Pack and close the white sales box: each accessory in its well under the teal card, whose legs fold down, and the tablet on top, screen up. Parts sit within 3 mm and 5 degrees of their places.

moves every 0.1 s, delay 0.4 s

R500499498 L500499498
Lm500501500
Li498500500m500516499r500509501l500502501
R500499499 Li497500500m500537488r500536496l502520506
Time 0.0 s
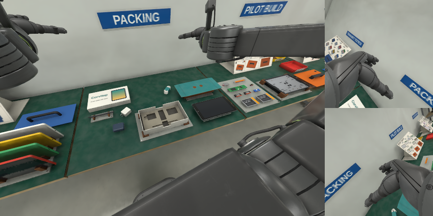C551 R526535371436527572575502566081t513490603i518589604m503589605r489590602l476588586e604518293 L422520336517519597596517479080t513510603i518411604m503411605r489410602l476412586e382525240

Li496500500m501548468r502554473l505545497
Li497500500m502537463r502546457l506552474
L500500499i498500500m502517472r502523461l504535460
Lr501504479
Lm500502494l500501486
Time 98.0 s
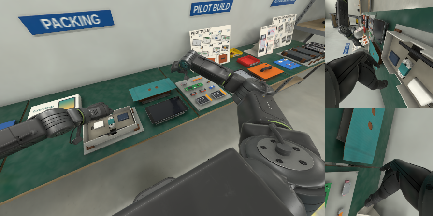C551 R525602408535578552410514541060t513489603i513588604m505536563r492534556l482532550e582568321 L432604327473575560410501457024t513486604i513435605m506464562r491466555l482467550e376554236

R500489503482531523500e499486502
R503491505486527518500e500487501
R504492505489522514500e499491501
R504494504492517511500e500494500
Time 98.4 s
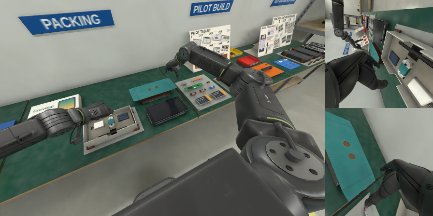C551 R515600401509599510426500568060t513489603i513588604m505536563r492534556l482532550e577561325 L432604327473575560410501457024t513486604i513435605m506464562r491466555l482467550e376554236

R503495502495512508500e500494501
R502497501497507505500e499497501
hold
hold
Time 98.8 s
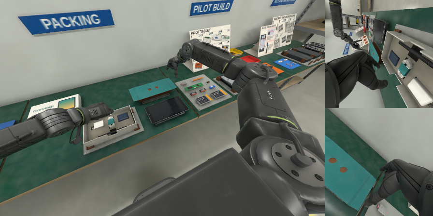C551 R515597403489599494450499586060t513489603i513588604m505536563r492534556l482532550e577556325 L432603327473575560410501457024t513486604i513435605m506464562r491466555l482467550e376554236

hold
hold
hold
hold
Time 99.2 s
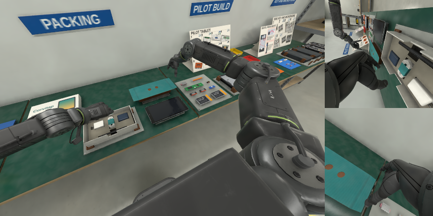C551 R515596403482598492457500590060t513489603i513588604m505536563r492534556l482532550e578555325 L432603327473575560410501457024t513486604i513435605m506464562r491466555l482467550e376554236

R499499498
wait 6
R500501498t500504501i499499500 L505499508499496498500t500502500i500499500
R500503498t500512501i499493501 L509498518498491495500t500506500i500495500
R500504499t500516501i500488501 L512497524497486491500
R501505500t500514501i500490500 L512497524496483489500
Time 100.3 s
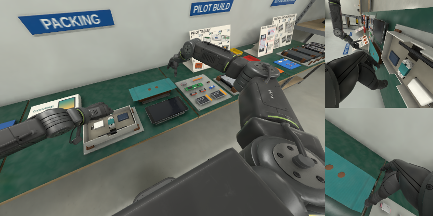C551 R515596403483598492457500590060t513489603i513588604m505536563r492534556l482532550e578555325 L432603327473575560410501457024t513486604i513435605m506464562r491466555l482467550e376554236

R500505499t500505500 L511497522496481487500
R500505498t500502500i500500499 L510496521496480487500
R500505498t500514499i500493500m501500499r500500499l501501499 L510496521496480487500
R500505499t500502500i500499500m501500500l501500500 L510496522496480487500
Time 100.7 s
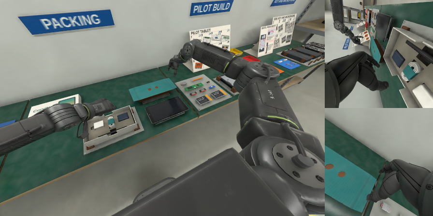C551 R515597403483598492457500590042t513502604i513577607m505536562r492534556l482532550e578555325 L434603333471578555415505448031t513491604i513431605m506464562r491466555l482467550e378556241

R500506499t500506500i500493500 L510497522496480487500
R500506499t500495500i500500499 L510497522496479486500
R500506498t500497500 L510498521495479486500
R500506498i500502500 L509497521496480487500
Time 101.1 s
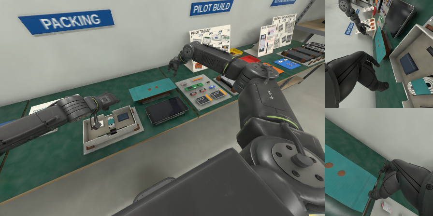C551 R515599403483598492457500590030t513511604i513571606m505536562r492534555l482533550e578556325 L438603340472585545429513430032t513492604i513430605m506464562r491466555l482467550e382560248

R500507498 L509498521496480487500
R500507499 L509498521496480487500
R499507499 L510498521496480487500e521504522
R499507498 L510498521495480487500e522502522
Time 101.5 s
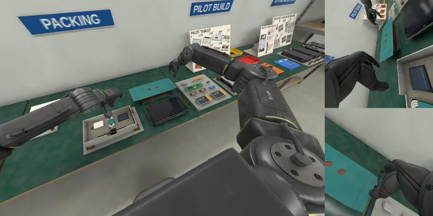C551 R515601403483598492457500590032t513509605i513570605m506536562r492533555l482533550e578557325 L441602347477591533450518415032t513492604i513430605m506464562r491466555l482467550e388563256

R500507498 L509498521495480487500e523501522
R500507498 L509499521495480487500
R500506499 L509499520496480487500
R499505499 L509500520496480487500
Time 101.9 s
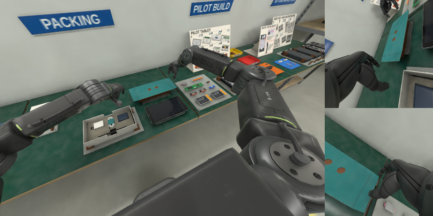C551 R515604403482598492457500590033t513508605i513571605m506536562r492533555l482533550e578558325 L444602354484596524473519406032t513492604i513430605m506464562r491466555l482467550e394565263

R499504498 L508501520496479487500
R499504498 L508501520496479487500
R500504498 L509502520496480487500
R500504498 L509503520496480487500
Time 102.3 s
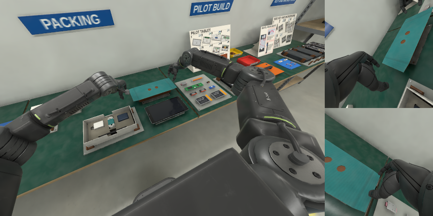C551 R515607403483598492457500590033t513508605i513571605m506536562r492533555l482533550e577559325 L448602361495599515497515401032t513492604i513430605m506464562r491466555l482467550e401566270

R500504498 L509507521496481488500
R499504498 L508511521496482489500
R499504499 L507518516497487492500
R499504499 L505523510499492495500
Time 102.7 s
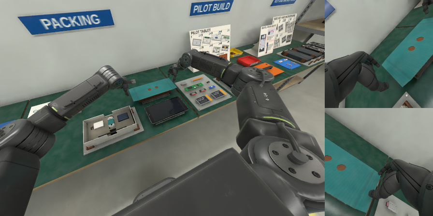C551 R515608403483598492457500590033t513508605i513571605m506536562r492533555l482533550e577559325 L451603367507599510522508403032t513492604i513430605m506464562r491466555l482467550e410567276

L502519504
hold
hold
R500499498
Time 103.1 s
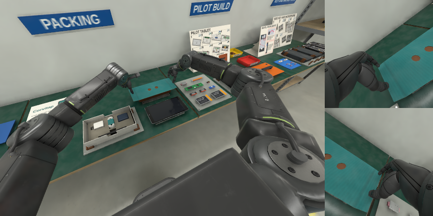C551 R515610403483598492457500590033t513508605i513571605m506536562r492533555l482533550e577560325 L454607374517598507540499408032t513492604i513430605m506464562r491466555l482467550e420568281

hold
hold
R500504498500501499500 L501504497
R501509498 L501508497501499500500
